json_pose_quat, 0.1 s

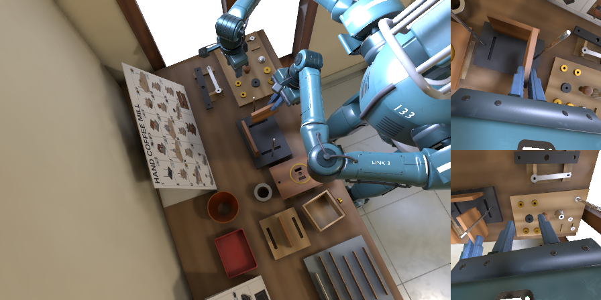R 410 -335 193, 0 0 -100, 14 -99 0, 44. L 338 -187 137, 50 4 -86, 8 -100 0, 9. Base. Camera 576 260 1241, -3 -31 -95, -93 37 -9
{"right": {"position": [0.410, -0.335, 0.193], "rotation": [0.000, -0.998, -0.069, 0.000], "gripper": 0.044}, "left": {"position": [0.338, -0.187, 0.137], "rotation": [0.010, -0.965, -0.040, -0.261], "gripper": 0.009}, "base": [0.000, 0.000, 0.000]}

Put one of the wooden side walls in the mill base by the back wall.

{"left": {"position": [0.346, -0.191, 0.124], "rotation": [0.001, -0.965, -0.010, -0.261], "gripper": 0.000}}
